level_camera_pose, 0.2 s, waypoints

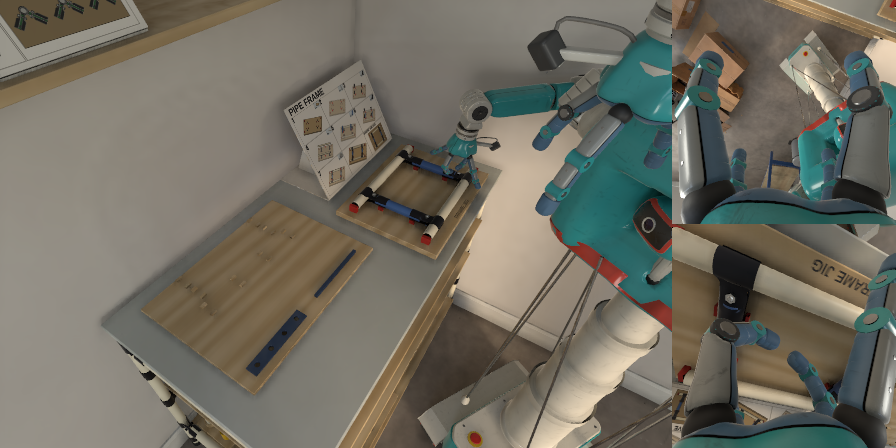R 354 718 963, -5 100 2, -83 -3 -55, 15, tips 0 -14 111, 93 0 111, 0 14 111, -94 0 111. L 248 225 291, 0 100 0, -45 0 89, 126, tips 0 73 123, 73 0 123, 0 -73 123, -73 0 123. Base. Camera 1616, 0 70 72, 100 0 0
R589679491495600502417497445015t500500500i500500500m500500500r500500500 L562556323500600500455500589126t500500500i500500500m500500500r500500500 B500500500

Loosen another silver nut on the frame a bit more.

R596683501495600504401495483015i502500498r497500497
